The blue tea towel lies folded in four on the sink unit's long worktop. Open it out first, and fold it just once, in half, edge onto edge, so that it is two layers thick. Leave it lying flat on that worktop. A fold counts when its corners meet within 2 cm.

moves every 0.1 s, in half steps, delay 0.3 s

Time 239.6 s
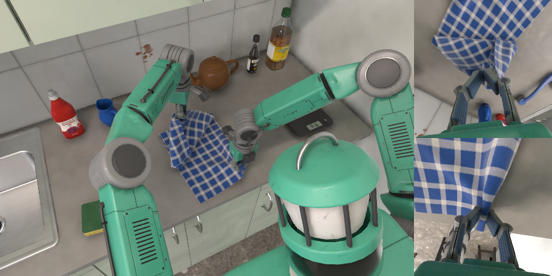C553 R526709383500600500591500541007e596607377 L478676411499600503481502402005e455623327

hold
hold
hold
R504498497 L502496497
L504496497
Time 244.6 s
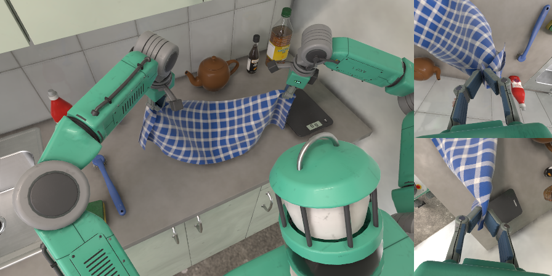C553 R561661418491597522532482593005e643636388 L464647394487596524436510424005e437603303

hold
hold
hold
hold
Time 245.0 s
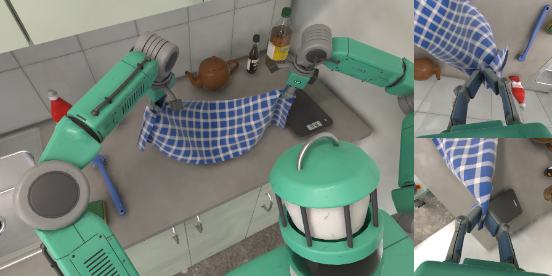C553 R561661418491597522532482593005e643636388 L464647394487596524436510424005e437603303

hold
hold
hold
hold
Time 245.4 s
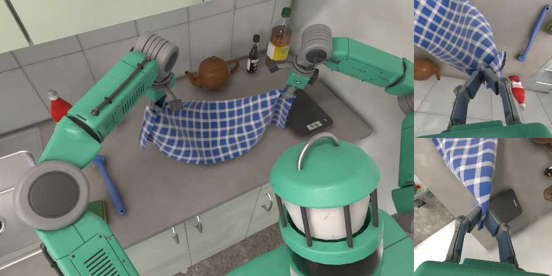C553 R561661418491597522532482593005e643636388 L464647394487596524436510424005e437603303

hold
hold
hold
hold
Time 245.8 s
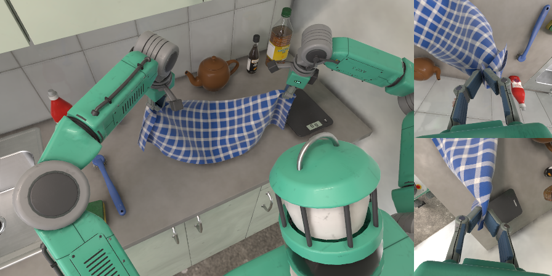C553 R561661418491597522532482593005e643636388 L464647394487596524436510424005e437603303

hold
hold
hold
hold
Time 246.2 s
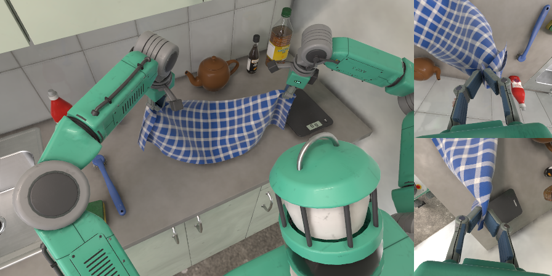C553 R561661418491597522532482593005e643636388 L464647394487596524436510424005e437603303

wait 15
Re498498503 L497498496e501496507
R498498495e498494503 Le499492506
Re501492503 Le496490507
Re501490503 L500500496e495490509
Re503486504 Le495484509
Re503484504 Le495480509
R499498497e503484504 Le492478509
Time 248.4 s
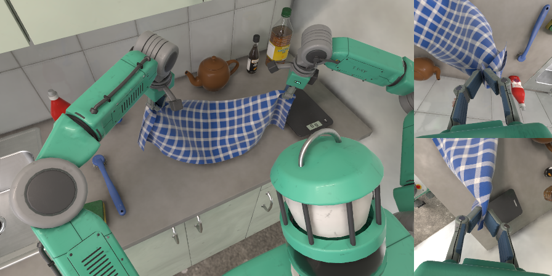C553 R561661418491597522532482593005e644635389 L464647394487596524436510424005e436601303

Re503482504 Le492478509
Re503480504 L497498496e494476510
Re503478504 Le494476510
Re503478504 Le494474510
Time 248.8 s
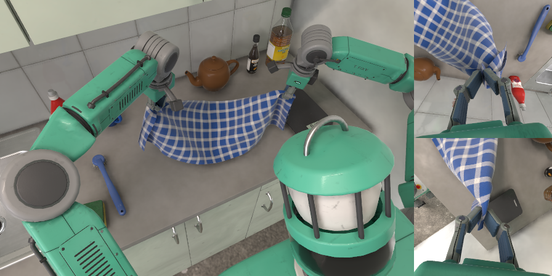C553 R561661418491597522532482593005e645631389 L464647394487596524436510424005e434597303

Re503478504 Le493476512
Re503478504 Le495474513
Re503476504 Le495474513
Re501476503 Le497474514
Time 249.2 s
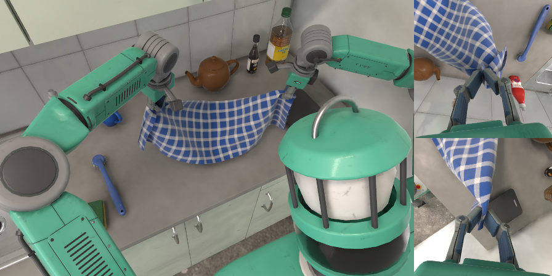C553 R561661418491597522532482593005e646626389 L464647394487596524436510424005e433591304

Re501476503 Le497474514
Re501476503 Le498474512
Re499476502 Le498476512
Re498478503 Le497478514
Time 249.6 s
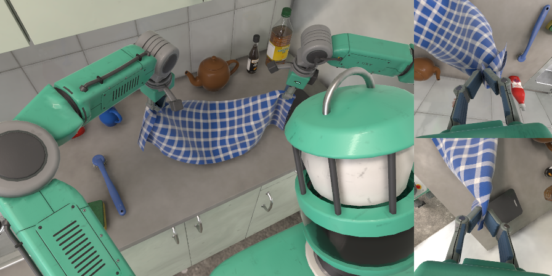C553 R561661418491597522532482593005e647621390 L464647394487596524436510424005e431584306

R500494496e498480503 L499496497e497480514
Re498482503 Le499482513
Re496486503 Le500488512
Re496488503 Le501492510
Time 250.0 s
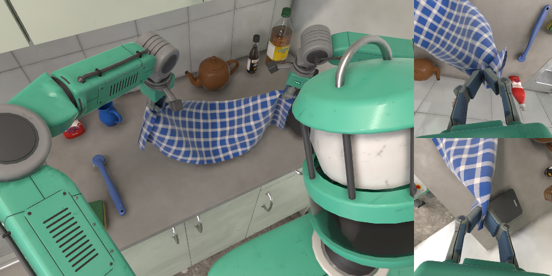C553 R561661418491597522532482593005e648616390 L464647394487596524436510424005e430578307

hold
Re496494503 L498494495e501496507
hold
hold
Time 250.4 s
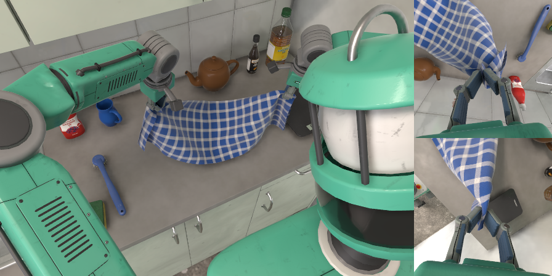C553 R561661418491597522532482593005e649613390 L464647394487596524436510424005e430575309

hold
L499496497
hold
hold
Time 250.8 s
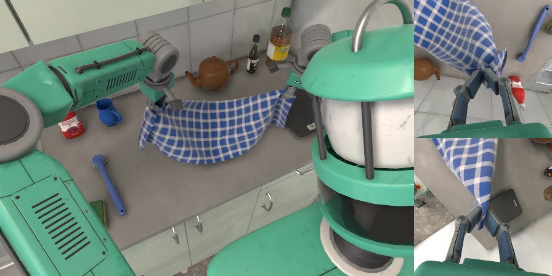C553 R561661418491597522532482593005e649612390 L464647394487596524436510424005e429573309

hold
hold
R495488518510498503500 L485492498506504506500
R491480541519494506500 L468488500513508510500
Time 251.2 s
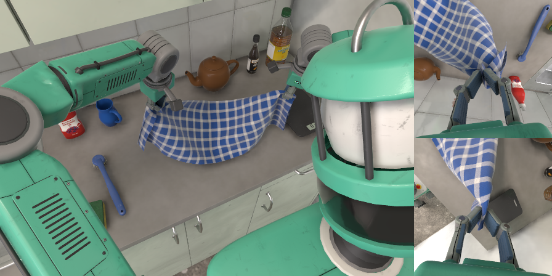C553 R561661418491597522532482593005e649612390 L464647394487596524436510424005e429573309

R486470566531492510500 L448484503519514515500
R481464583541490514500 L434482504524518518500
R478462593546488516500e507478495 L429480508525520521500e467500465
R479464596548486517500e504462493 L429482513527520522500
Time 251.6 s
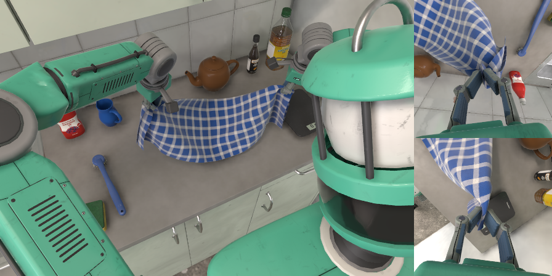C553 R560659424488595530530475592005e649611390 L460646395483594530432512427005e428572307

R478468593543488513500e495464497 L431488521525516521500
R478474589538490510500e482476504 L433492529522514519500
R476480583531492506500e473478508 L436496540519512520500
R477486581528492504500e466486511 L439504548517512519500
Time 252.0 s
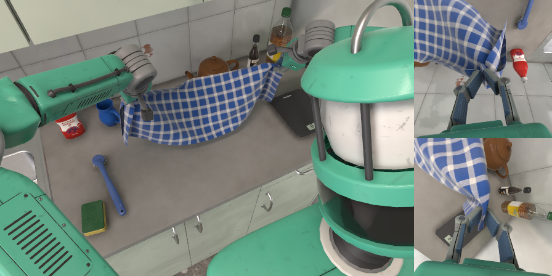C553 R555652444474580555527451583005e650607389 L446643397475584549421512440005e422571299

R474488579526492503500e460494514 L443506553517510519500
R475492578526492503500e455494514 L443508553515510518500
R475492578526494503500e448492515 L444506556515510518500
R476492576526494503500e445488513 L443506553515510518500
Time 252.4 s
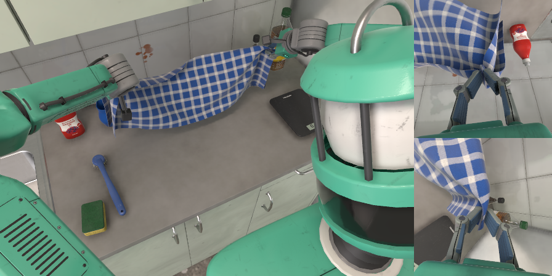C553 R551649462468566568524436573005e646602390 L433643406470573561415508448005e419574298

R479490562521494503500e448490512 L456504542514508517500
R486492542515496502500e456494510 L467502530511506513500
R492492518509498500500e472496505 L484498512
L496496500
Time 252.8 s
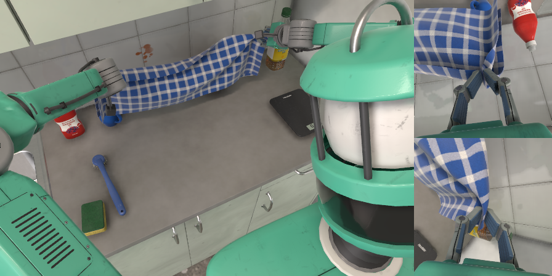C553 R545649478463553577522425562005e637600392 L421645418466563570411502455005e418580302

hold
hold
hold
hold
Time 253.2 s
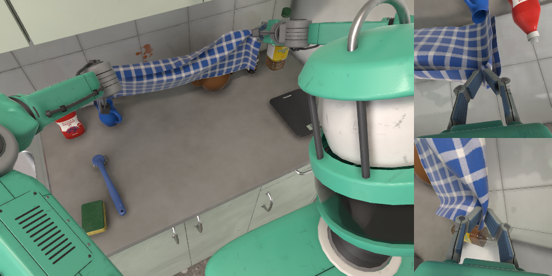C553 R544648483462549579522422559005e632598393 L418646421465559573410500456005e418582304

R501498498
R503496499
hold
R502496497
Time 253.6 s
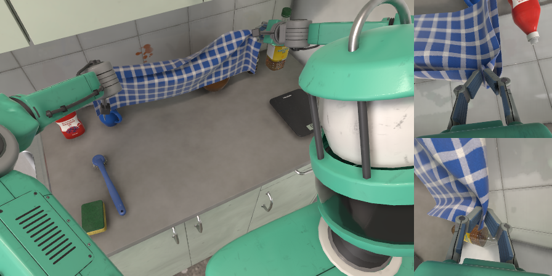C553 R544648483462549579522422559005e632598393 L418646421465559573410500456005e418582304

hold
hold
hold
hold
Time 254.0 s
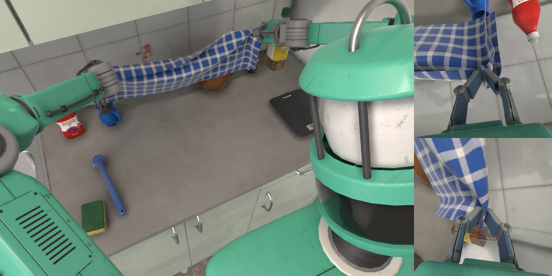C553 R544648483462549579522422559005e632598393 L418646421465559573410500456005e418582304

hold
hold
hold
hold
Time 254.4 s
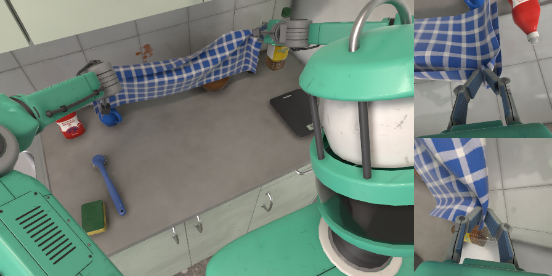C553 R544648483462549579522422559005e632598393 L418646421465559573410500456005e418582304

hold
hold
hold
hold
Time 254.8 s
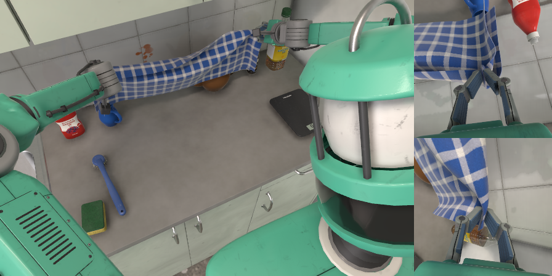C553 R544648483462549579522422559005e632598393 L418646421465559573410500456005e418582304

hold
hold
hold
hold
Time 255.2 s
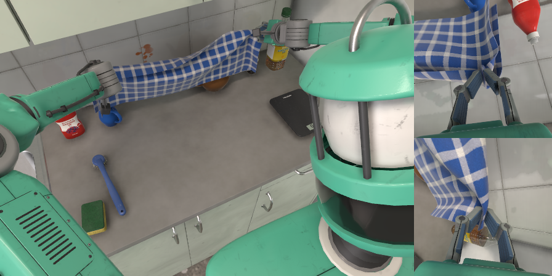C553 R544648483462549579522422559005e632598393 L418646421465559573410500456005e418582304

hold
hold
hold
hold
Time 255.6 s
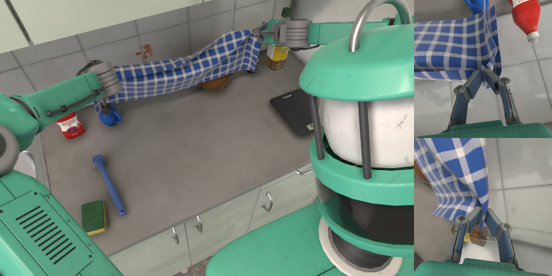C553 R544648483462549579522422559005e632598393 L418646421465559573410500456005e418582304

hold
hold
hold
hold
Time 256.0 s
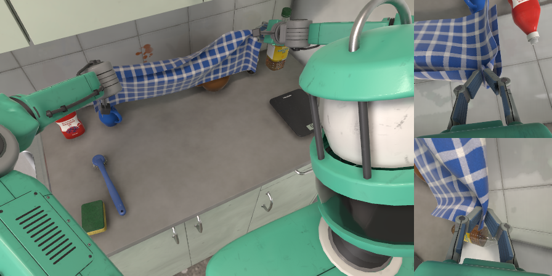C553 R544648483462549579522422559005e632598393 L418646421465559573410500456005e418582304

hold
hold
hold
hold
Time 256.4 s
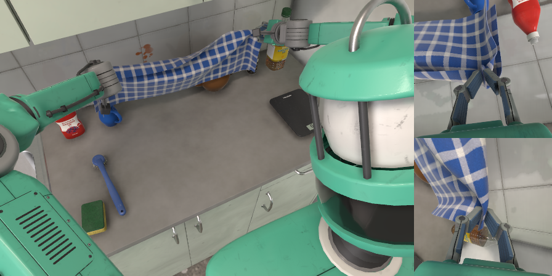C553 R544648483462549579522422559005e632598393 L418646421465559573410500456005e418582304

hold
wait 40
R500514496e484504505 L499510497497500498500
R500534496e476504505 L499526497493500496500
R500560496498500499500e470512508 L499546497490500494500
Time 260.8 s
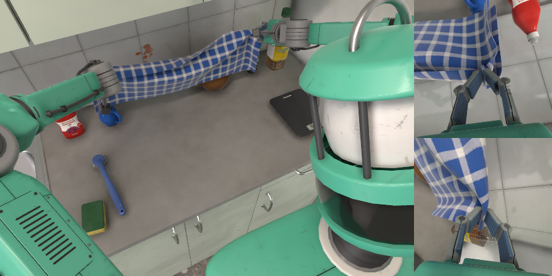C553 R544648483462549579522422559005e632598393 L418646421465559573410500456005e418582304

R504576493497500498500e467514509 L502558492487500495500
R511578476495500493500e476508505 L512566475487500495500
R519568458493500487500 L520566456488500493500
R525558443493500484500 L526564441490500494500
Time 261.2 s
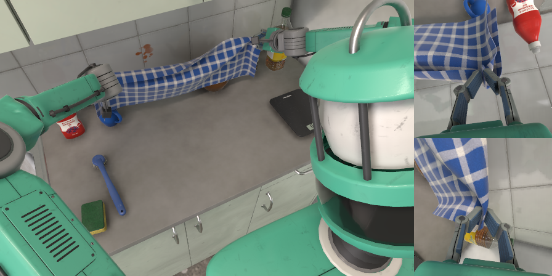C553 R544658483462550578522423559005e630599393 L418653421466564569410500456005e419584305

R526554437493502484500 L529562436489500496500
R527556439491502483500 L530564434489500496500e486524497
R526558441491500483500 L529564436490500494500
R526558441493500484500e501514503 L527564435490500494500
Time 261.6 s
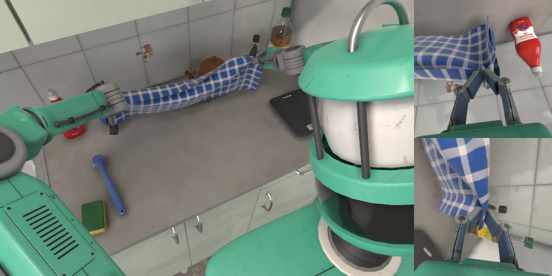C553 R548672474466556576515424563005e629600394 L422667413469571564410500456005e417588306

R524556440492500486500e503520504 L527564435488500493500
R526556441493500487500 L529564436487500495500
R525554443494500490500 L530564439487502495500
R527558444494500490500 L529566436487500495500
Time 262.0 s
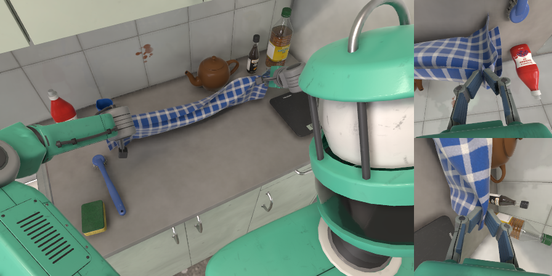C553 R554685463474563573507426567005e631600394 L428681400472577558410500456005e414591304

R526556446494500490500e498526503 L529564436488500493500e490534501
R524554445494500490500e495528504 L529562436490500494500
R525552443494502490500e495526504 L528562438490500494500
R523544446494502490500e498520503 L528554442487500495500
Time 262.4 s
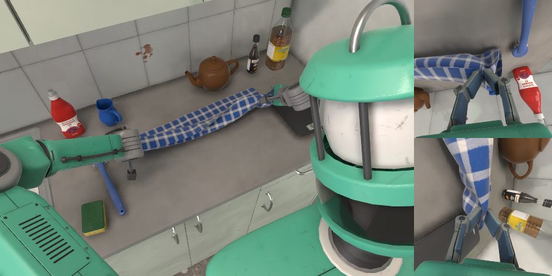C553 R559697451479568570501429570005e633604394 L435695387475582551410500456005e412596303

R520536452493500492500 L526546446485500494500
R520530456493500492500 L525540447483500493500
R519526458494500490500 L524538449486500492500
R516518463495500493500 L519528458488500493500
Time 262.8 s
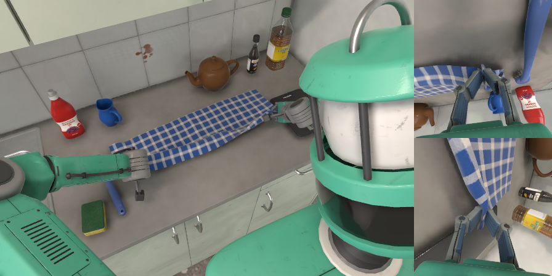C553 R564708441484572567497431573005e633609394 L440707375479587544410500456005e410603303

R510512474497500496525 L513520468491500495525
R506508485499500497500 L507512483e501512503
L502506492e501512503
Le503504504
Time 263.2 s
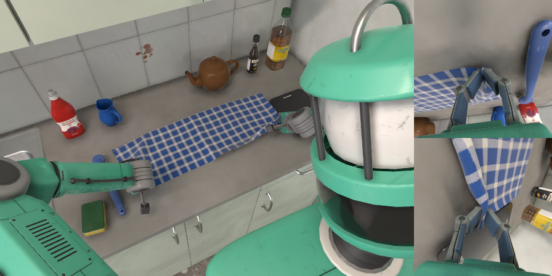C553 R568713433488575565494434575004e633610395 L445715366483592535410501456005e410605304

R501492498 L501492498
R501488498 L502486497
R501482498 L502482497
R501484498 L499486497
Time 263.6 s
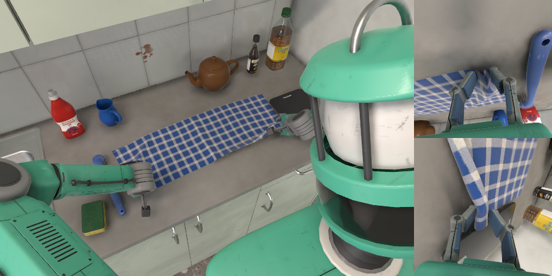C553 R568714432488576565493435575029e632611395 L445716365484593534410501456030e410606304

hold
hold
R499498497
hold
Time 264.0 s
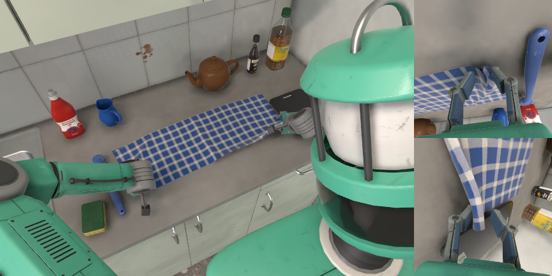C553 R568712432488576564493435575030e633609395 L445714365484593534410500456030e410604304

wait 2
R499476497497506505503e511494497 L501476498499492497503
R497456496494512510507e517482494 L500454500499482493506e495480488
R496438500491520516500e518470492 L496436507501466487500e494474483
R490438506488526518505e511470492 L492434514501452482500e494474483
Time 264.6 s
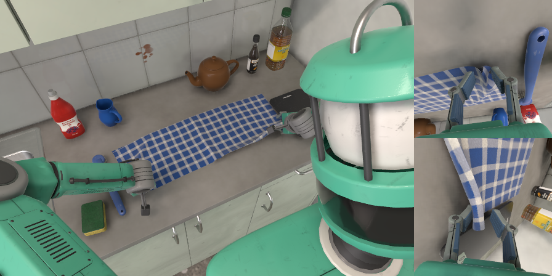C553 R568712432489576564493435576030e633609395 L445714365484593534410501456030e410604304

R486450513487530520500 L488446521500438479500e498486492
R487468520485528519500 L488464525500430479500e503500504
R486478524485528519500 L486476529502428480500e504508509
R486478524487528520500 L486478529502428480500e506506510
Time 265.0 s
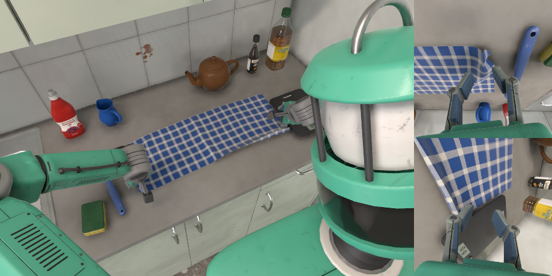C553 R566700433489579560513441580037e637604393 L444701367485594530426509433036e409599300

R485478523488528518503 L484478528502428480500e504510509
R486478524488528518500 L484478528503428479500
R484480525488528518500 L485480531503428479500
R486484524487528520500 L485482531502428480500
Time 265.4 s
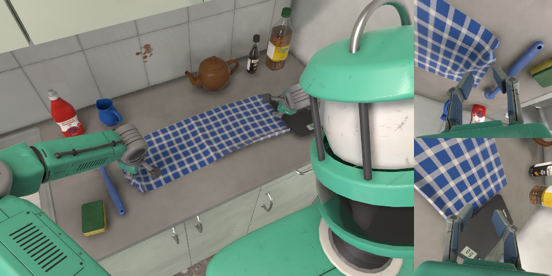C553 R563696438490584554537453580040e638602392 L441697373485596522472518406036e409599300

R484488525487528520500 L485486531502428480500e507518516
R485492526486526517500 L484490528504428481503e505520512
R483494527488524514500 L479494529508428482500e505518512
R482496529490520510500 L480496532512428484500e507514513
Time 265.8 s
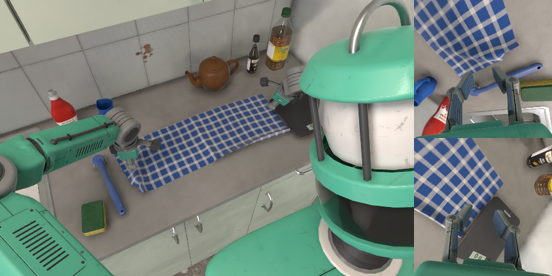C553 R560693444489587548558467574040e636602393 L438693380489598517525519405036e410600302

R482500529489518508500 L478500531512428486500e509516517
R480504528489518508500 L478504531514428487500e508516514
R482506529489518508500 L477508533514426487500e511518518
R482510529489518508500 L477510533514426487500e513518518
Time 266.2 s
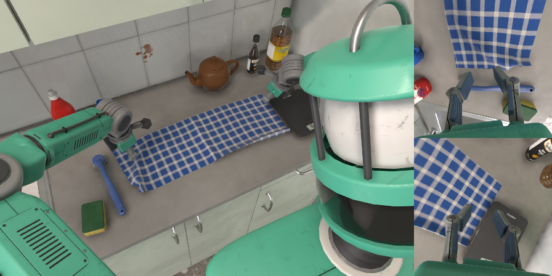C553 R556693450488590541572479566040e632604394 L434693387493598518571517432039e411603304

R481510530491518509500 L477512533514428487500e515520522
R479512529491518509500 L475510532514428487500e515522522
R481510530491518509500 L475510532514426487500
R482510529489518508500 L476510530514430487500
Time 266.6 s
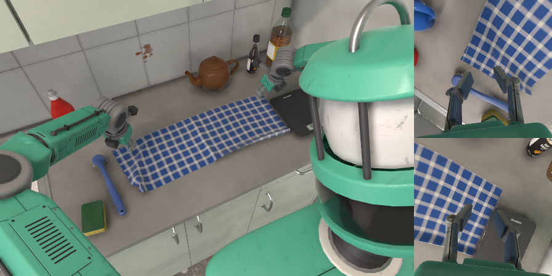C553 R552695457488593535581489557040e626608396 L429695394491597523597514479039e412605307

R485508523492514507500 L482508524511442488500
R489504515495512504500 L486504517509456491500
R496500507 L493500508505476496500
R500498500500502500500
